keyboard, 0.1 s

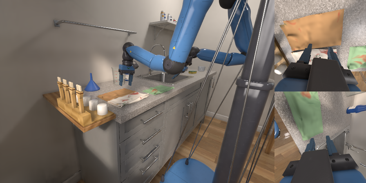R 271 181 992, -48 77 43, -57 -64 51, 40. L -76 212 830, -11 99 1, 87 9 48, 55. Base. Camera 1199, 0 31 95, 100 -1 0

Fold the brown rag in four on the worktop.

L> a10 f1 s1 q4 l1 z2
